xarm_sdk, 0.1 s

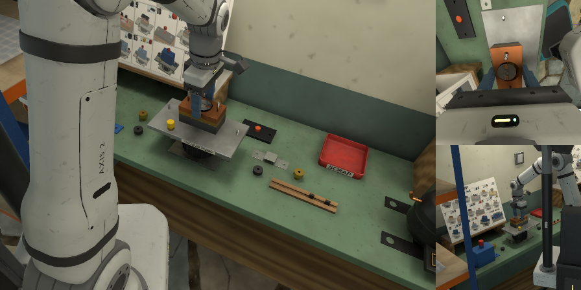R 252 410 152, 0 0 -100, -49 -87 0, 58. Base. Camera 206 -188 648, 11 68 -72, 99 -8 8
arm.set_servo_cartesian([252.4, 410.2, 152.1, 179.9, -0.2, -29.5])
arm.set_gripper_position(447)
base.move(0.0, 0.0, 0.0)

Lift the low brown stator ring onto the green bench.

arm.set_servo_cartesian([250.6, 411.0, 169.9, 179.8, -0.2, -29.5])
arm.set_gripper_position(371)
base.move(0.1, 0.0, 0.0)
